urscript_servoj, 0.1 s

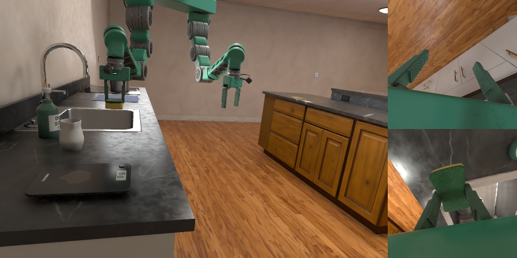R joints 50 -28 57 86 116 152 102, 253 -540 1049, 1 -1 -100, -59 -81 1, 51. L joints -29 28 0 86 118 151 147, 475 -32 1038, 0 0 -100, 0 -100 0, 104. Torso joints 448. Base. Camera 1143 -1110 1219, -62 75 -25, 76 65 7
servoj([0.8750, -0.4848, 0.9890, 1.5094, 2.0215, 2.6609, 1.7813]) # right
rq_move(130) # right
servoj([-0.5138, 0.4973, -0.0081, 1.4949, 2.0540, 2.6297, 2.5672]) # left
rq_move(0) # left
set_torso([0.448])
set_base([0.000, 0.000, 0.0000])

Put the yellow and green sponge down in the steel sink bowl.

servoj([0.9425, -0.7112, 1.0037, 1.7125, 2.0177, 2.6629, 1.7127]) # right
rq_move(133) # right
servoj([-0.5143, 0.4955, -0.0081, 1.4977, 2.0550, 2.6271, 2.5692]) # left
set_base([0.000, 0.000, 0.0001])
